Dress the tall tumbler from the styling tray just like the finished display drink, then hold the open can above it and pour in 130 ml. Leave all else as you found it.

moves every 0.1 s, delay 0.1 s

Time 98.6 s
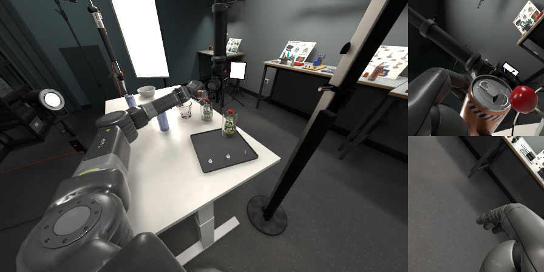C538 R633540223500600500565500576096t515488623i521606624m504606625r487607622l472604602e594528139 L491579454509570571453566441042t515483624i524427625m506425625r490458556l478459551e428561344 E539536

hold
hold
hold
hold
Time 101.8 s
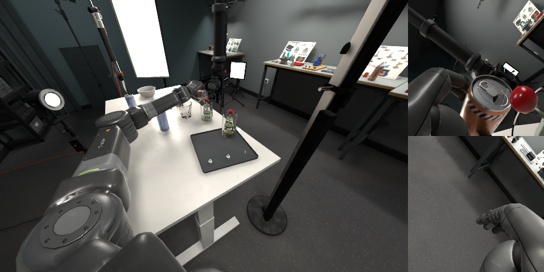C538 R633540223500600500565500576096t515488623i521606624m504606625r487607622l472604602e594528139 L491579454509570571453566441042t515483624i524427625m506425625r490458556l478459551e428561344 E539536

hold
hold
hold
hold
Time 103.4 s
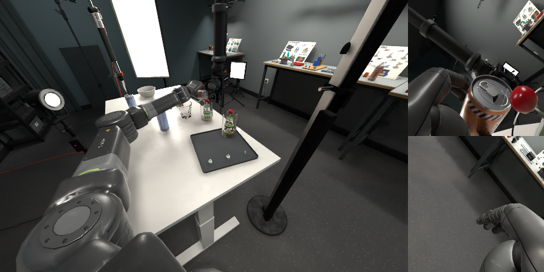C538 R633540223500600500565500576096t515488623i521606624m504606625r487607622l472604602e594528139 L491579454509570571453566441042t515483624i524427625m506425625r490458556l478459551e428561344 E539536

hold
hold
hold
hold
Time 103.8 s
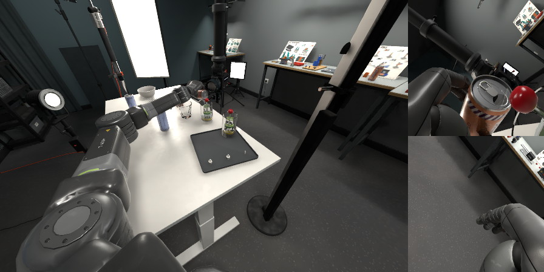C538 R633540223500600500565500576096t515488623i521606624m504606625r487607622l472604602e594528139 L491579454509570571453566441042t515483624i524427625m506425625r490458556l478459551e428561344 E539536

hold
hold
hold
hold
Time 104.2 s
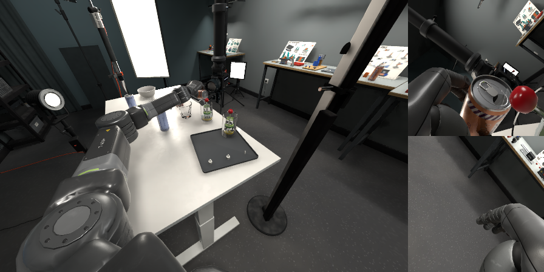C538 R633540223500600500565500576096t515488623i521606624m504606625r487607622l472604602e594528139 L491579454509570571453566441042t515483624i524427625m506425625r490458556l478459551e428561344 E539536

hold
hold
hold
hold
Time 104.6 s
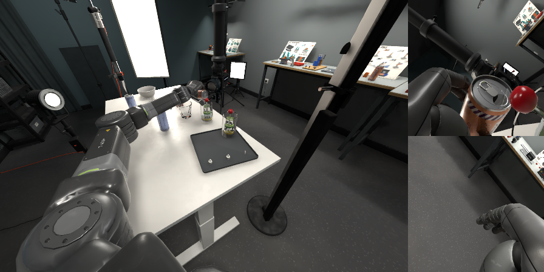C538 R633540223500600500565500576096t515488623i521606624m504606625r487607622l472604602e594528139 L491579454509570571453566441042t515483624i524427625m506425625r490458556l478459551e428561344 E539536

hold
hold
hold
hold
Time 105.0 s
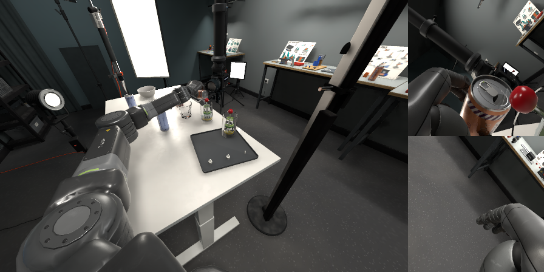C538 R633540223500600500565500576096t515488623i521606624m504606625r487607622l472604602e594528139 L491579454509570571453566441042t515483624i524427625m506425625r490458556l478459551e428561344 E539536

hold
hold
hold
hold
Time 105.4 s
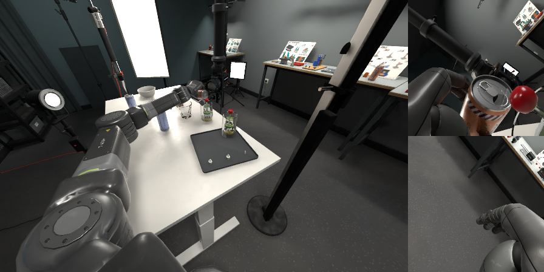C538 R633540223500600500565500576096t515488623i521606624m504606625r487607622l472604602e594528139 L491579454509570571453566441042t515483624i524427625m506425625r490458556l478459551e428561344 E539536

hold
hold
hold
hold
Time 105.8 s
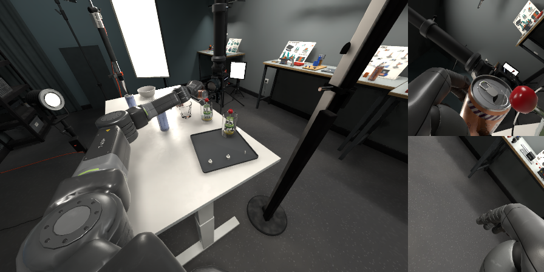C538 R633540223500600500565500576096t515488623i521606624m504606625r487607622l472604602e594528139 L491579454509570571453566441042t515483624i524427625m506425625r490458556l478459551e428561344 E539536

hold
hold
hold
hold
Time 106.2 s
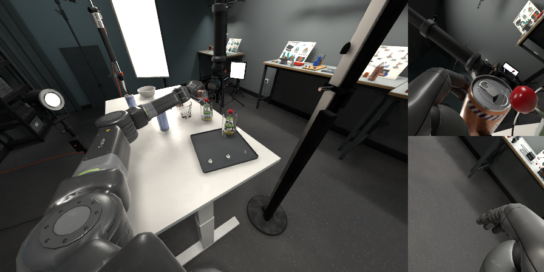C538 R633540223500600500565500576096t515488623i521606624m504606625r487607622l472604602e594528139 L491579454509570571453566441042t515483624i524427625m506425625r490458556l478459551e428561344 E539536

hold
hold
hold
hold
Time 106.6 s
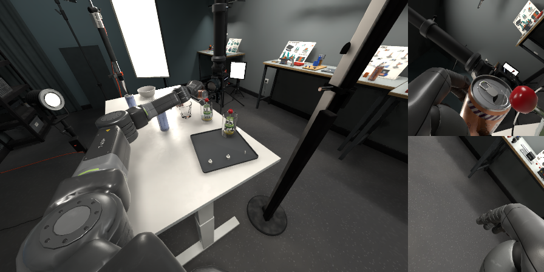C538 R633540223500600500565500576096t515488623i521606624m504606625r487607622l472604602e594528139 L491579454509570571453566441042t515483624i524427625m506425625r490458556l478459551e428561344 E539536

hold
hold
hold
hold
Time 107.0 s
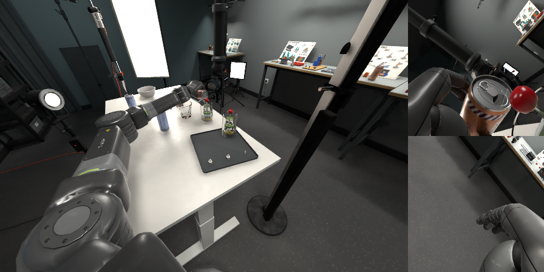C538 R633540223500600500565500576096t515488623i521606624m504606625r487607622l472604602e594528139 L491579454509570571453566441042t515483624i524427625m506425625r490458556l478459551e428561344 E539536

hold
hold
hold
hold
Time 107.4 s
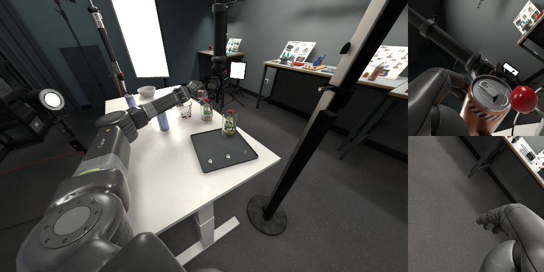C538 R633540223500600500565500576096t515488623i521606624m504606625r487607622l472604602e594528139 L491579454509570571453566441042t515483624i524427625m506425625r490458556l478459551e428561344 E539536

hold
hold
hold
hold
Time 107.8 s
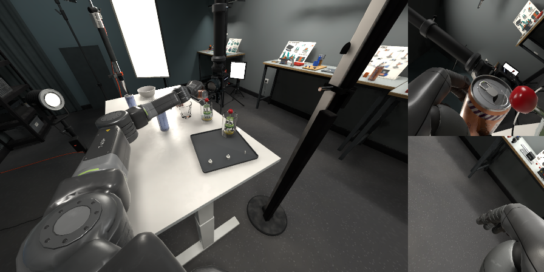C538 R633540223500600500565500576096t515488623i521606624m504606625r487607622l472604602e594528139 L491579454509570571453566441042t515483624i524427625m506425625r490458556l478459551e428561344 E539536

hold
hold
Li498513497
hold
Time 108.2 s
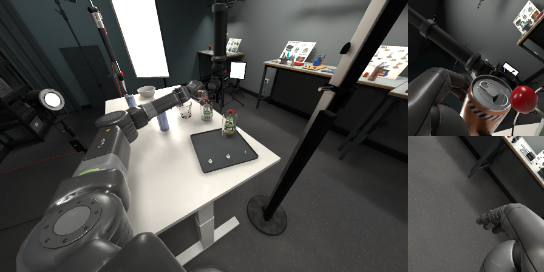C538 R633540223500600500565500576096t515488623i521606624m504606625r487607622l472604602e594528139 L491579454509570571453566441042t515483624i524427625m506425625r490458556l478459551e428561344 E539536

hold
hold
hold
hold
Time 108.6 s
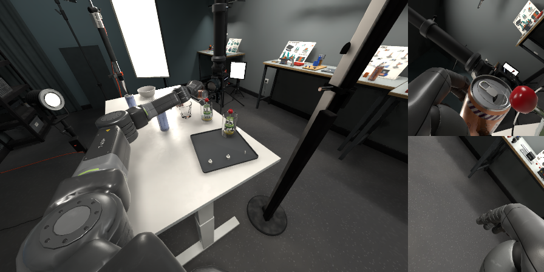C538 R633540223500600500565500576096t515488623i521606624m504606625r487607622l472604602e594528139 L491579454509570571453566441042t515483624i523427625m505425625r490458556l478459551e428561344 E539536

hold
hold
hold
hold
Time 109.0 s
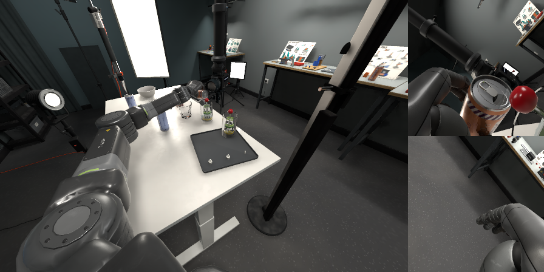C538 R633540223500600500565500576096t515488623i521606624m504606625r487607622l472604602e594528139 L491579454509570571453566441042t515483624i523427625m505425625r490458556l478459551e428561344 E539536

hold
hold
hold
hold
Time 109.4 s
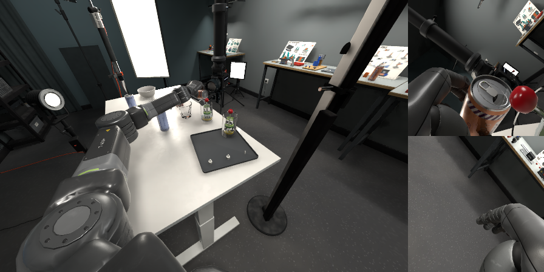C538 R633540223500600500565500576096t515488623i521606624m504606625r487607622l472604602e594528139 L491579454509570571453566441042t515483624i523427625m505425625r490458556l478459551e428561344 E539536

hold
hold
hold
hold
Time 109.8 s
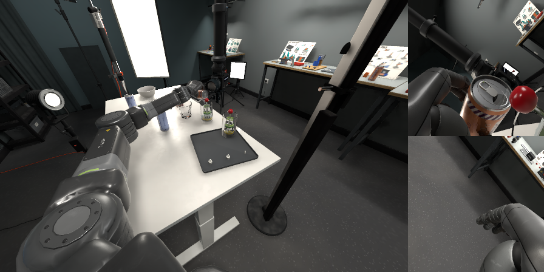C538 R633540223500600500565500576096t515488623i521606624m504606625r487607622l472604602e594528139 L491579454509570571453566441042t515483624i523427625m505425625r490458556l478459551e428561344 E539536

hold
hold
hold
hold
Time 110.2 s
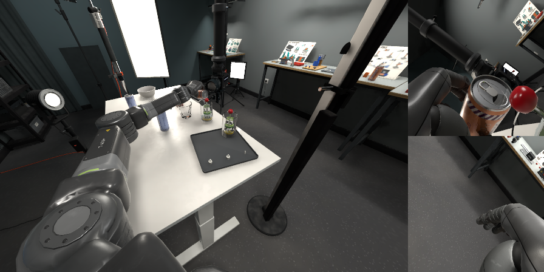C538 R633540223500600500565500576096t515488623i521606624m504606625r487607622l472604602e594528139 L491579454509570571453566441042t515483624i523427625m505425625r490458556l478459551e428561344 E539536

hold
Lm501514495
hold
hold
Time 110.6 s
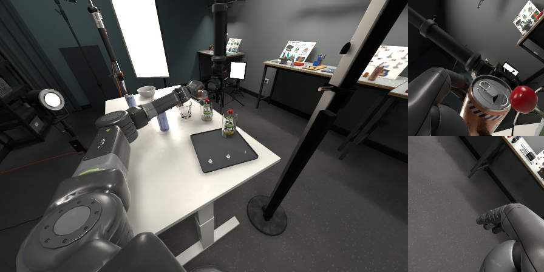C538 R633540223500600500565500576096t515488623i521606624m504606625r487607622l472604602e594528139 L491579454509570571453566441042t515483624i523427625m506425625r490458556l478459551e428561344 E539536

L501498499501500501500
L501497499502499501500
L501497499502499502500
L501497499502500502500
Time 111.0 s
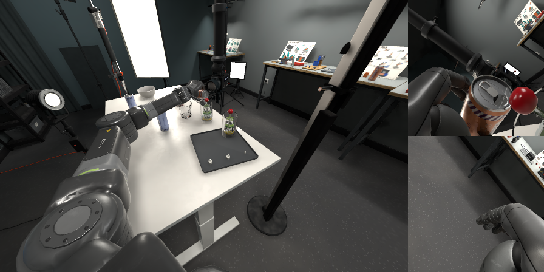C538 R633540223500600500565500576096t515488623i521606624m504606625r487607622l472604602e594528139 L491578454508569572453567442042t515483624i523427625m507425625r490458556l478459551e428562344 E539536

L501497499503500502500
L501498499503500502500
L500498499503500502500
L500497499503500502500
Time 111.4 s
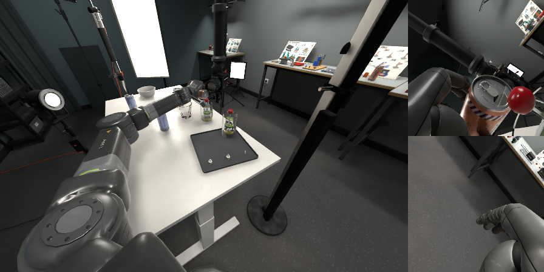C538 R633540223500600500565500576096t515488623i521606624m504606625r487607622l472604602e594528139 L492578454506567574451567444042t515483624i523427625m507425625r490458556l478459551e428562344 E539536

L500498498502500502500
L500498498502500502500
L500498499503500502500
L501497499503500502500
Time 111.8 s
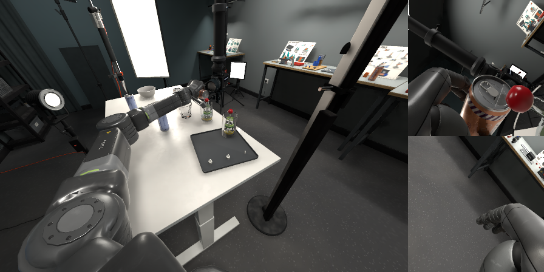C538 R633540223500600500565500576096t515488623i521606624m504606625r487607622l472604602e594528139 L492577454505564577449568446042t515483624i523427625m507425625r490458556l478459551e427563343 E539536

L501498499502500502500
L501498499502500502500
L500498499503500502500
L501498498503500502500
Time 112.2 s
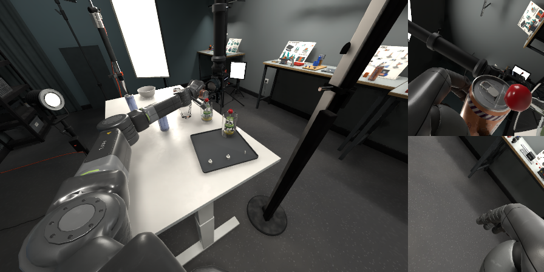C538 R633540223500600500565500576096t515488623i521606624m504606625r487607622l472604602e594528139 L492577454503562579448568449042t515483624i523427625m507425625r490458556l478459551e427564343 E539536

hold
L500498499
hold
hold
